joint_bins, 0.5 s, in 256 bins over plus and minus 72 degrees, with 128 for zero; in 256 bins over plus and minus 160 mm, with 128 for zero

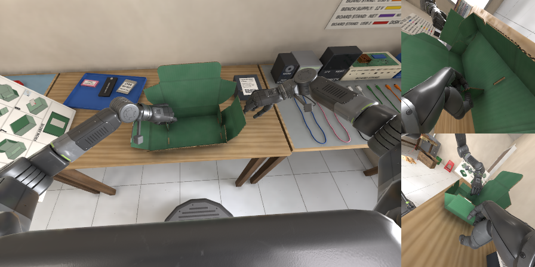R joints 60 51 -73 68 135 -70 -95, 470 -237 868, -2 34 -94, -4 94 34, 27, tips 15 17 125, 15 77 125, 6 43 74, -9 40 66, -21 39 59. L joints 41 40 -58 95 66 -46 -47, 489 115 817, 35 1 -94, -17 98 -5, 0, tips 17 -37 105, 20 -51 107, 6 -45 62, -10 -43 56, -22 -42 51. Torso joints 327. Base. Head -3 58. Camera 67 -6 1404, 52 -3 -85, -6 -100 0

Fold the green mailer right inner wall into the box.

128 127 128 128 128 128 128 72 128 128 128 128 128 128 128 128 128 128 128 128 128 128 128 128 128 128 128 128 128 128 1 128 128 128 128 128 128 128 128 128 128 128 128 128 128 128 128 128 128 128 128 128
